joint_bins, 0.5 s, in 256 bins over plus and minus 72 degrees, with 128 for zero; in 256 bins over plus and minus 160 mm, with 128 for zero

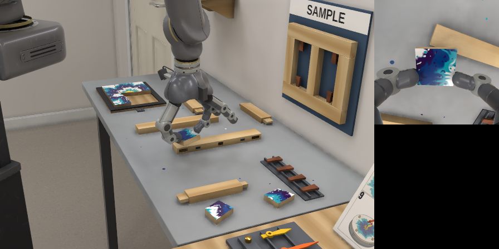R joints 79 45 26 129 -60 17 13, 308 -310 885, 9 4 -99, 92 -39 7, 44, tips 0 -36 159, 30 125 157, 0 31 161, -30 126 155. Torso joints 889. Base. Camera -578 -792 1355, 80 44 -40, 48 -88 0

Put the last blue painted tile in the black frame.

87 116 97 138 127 101 164 49 128 128 128 128 128 128 128 128 128 128 128 128 128 128 128 128
